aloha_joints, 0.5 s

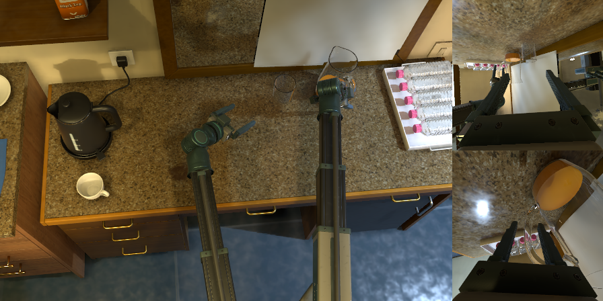R joints 55 165 152 -30 -68 90, 417 -898 100, -17 -57 -80, 68 -66 32, 44. L joints -41 189 212 57 -58 -71, 644 -563 181, -6 -88 -47, 100 -7 0, 80. Torso joints 564. Camera 215 97 1586, 25 -34 -91, -77 -63 3
[-0.708, 0.189, 0.212, 0.993, -1.014, -1.237, 1.00, 0.966, 0.165, 0.152, -0.528, -1.190, 1.576, 0.55, 0.564]

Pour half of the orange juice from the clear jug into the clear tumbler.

[-0.708, 0.189, 0.212, 0.993, -1.014, -1.237, 1.00, 0.966, 0.165, 0.152, -0.528, -1.186, 1.576, 0.00, 0.564]
